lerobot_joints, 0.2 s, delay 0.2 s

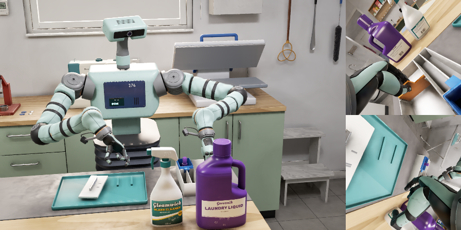R joints 56 34 -37 102 85 -85 -55, 548 -39 127, 75 9 -65, -41 84 -36, 37, tips 12 5 95, 13 73 96, 5 36 62. L joints 47 74 -48 115 63 -75 84, 520 303 78, 8 2 -100, -99 -6 -8, 3, tips 12 -30 105, 18 -45 106, 3 -46 105. Torso joints 264. Base. Camera 2014 -15 750, -95 12 -29, 13 99 -2
{"right_j1.pos": 56.2, "right_j2.pos": 34.0, "right_j3.pos": -36.9, "right_j4.pos": 101.7, "right_j5.pos": 85.2, "right_j6.pos": -84.6, "right_j7.pos": -55.2, "right_grip.pos": 46, "right_thumb_x.pos": 12.4, "right_thumb_y.pos": 4.9, "right_thumb_z.pos": 95.2, "right_index_x.pos": 13.0, "right_index_y.pos": 73.3, "right_index_z.pos": 95.8, "right_middle_x.pos": 5.3, "right_middle_y.pos": 36.2, "right_middle_z.pos": 62.4, "left_j1.pos": 47.2, "left_j2.pos": 74.3, "left_j3.pos": -48.2, "left_j4.pos": 115.1, "left_j5.pos": 62.7, "left_j6.pos": -74.8, "left_j7.pos": 83.8, "left_grip.pos": 4, "left_thumb_x.pos": 11.8, "left_thumb_y.pos": -29.6, "left_thumb_z.pos": 104.6, "left_index_x.pos": 17.7, "left_index_y.pos": -44.9, "left_index_z.pos": 105.9, "left_middle_x.pos": 3.2, "left_middle_y.pos": -46.4, "left_middle_z.pos": 105.1, "t1.pos": 263.7, "forward.pos": 0.0, "left.pos": 0.0, "turn_left.pos": 0.0}

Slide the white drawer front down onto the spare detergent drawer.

{"right_j1.pos": 56.2, "right_j2.pos": 34.0, "right_j3.pos": -36.9, "right_j4.pos": 101.7, "right_j5.pos": 85.2, "right_j6.pos": -84.6, "right_j7.pos": -55.2, "right_grip.pos": 46, "right_thumb_x.pos": 12.6, "right_thumb_y.pos": 5.6, "right_thumb_z.pos": 95.4, "right_index_x.pos": 13.1, "right_index_y.pos": 73.3, "right_index_z.pos": 95.7, "right_middle_x.pos": 5.3, "right_middle_y.pos": 36.2, "right_middle_z.pos": 62.5, "left_j1.pos": 51.7, "left_j2.pos": 77.4, "left_j3.pos": -46.3, "left_j4.pos": 116.7, "left_j5.pos": 70.8, "left_j6.pos": -78.7, "left_j7.pos": 83.2, "left_grip.pos": 28, "left_thumb_x.pos": 12.7, "left_thumb_y.pos": -21.0, "left_thumb_z.pos": 104.5, "left_index_x.pos": 17.8, "left_index_y.pos": -57.5, "left_index_z.pos": 105.8, "left_middle_x.pos": 3.2, "left_middle_y.pos": -56.4, "left_middle_z.pos": 105.1, "t1.pos": 263.7, "forward.pos": 0.0, "left.pos": 0.0, "turn_left.pos": 0.0}
